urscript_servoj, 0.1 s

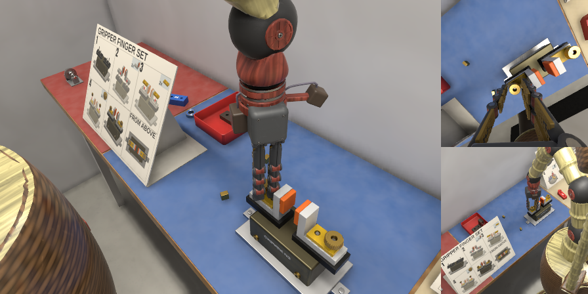R joints 33 16 42 100 0 22 -166, 430 -255 140, 0 0 -100, -73 -69 0, 35. Torso joints 407. Camera 100 -436 554, 58 47 -66, 57 -82 -9
servoj([0.5687, 0.2868, 0.7249, 1.7407, -0.0008, 0.3872, -2.8950])
rq_move(188)
set_torso([0.407])

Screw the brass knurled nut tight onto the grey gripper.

servoj([0.5687, 0.2866, 0.7250, 1.7408, -0.0005, 0.3869, -2.8930])
rq_move(229)
